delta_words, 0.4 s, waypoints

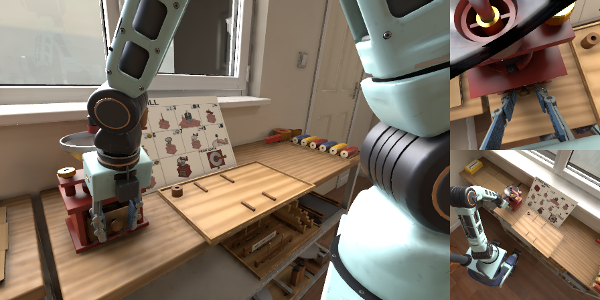R -209 313 399, -22 94 25, 75 0 67, 48. Base. Camera 358, 2 32 95, 100 -5 0

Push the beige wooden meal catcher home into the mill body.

R right 27 up 16 near 24 open 11 B500500500
